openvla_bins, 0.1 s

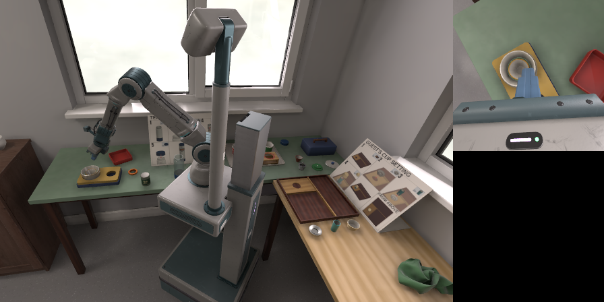R -690 34 1261, -56 61 56, 22 -54 81, 0. Base. Camera 917, 7 -82 -56

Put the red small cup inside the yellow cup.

146 108 134 127 137 135 0 128 128 128
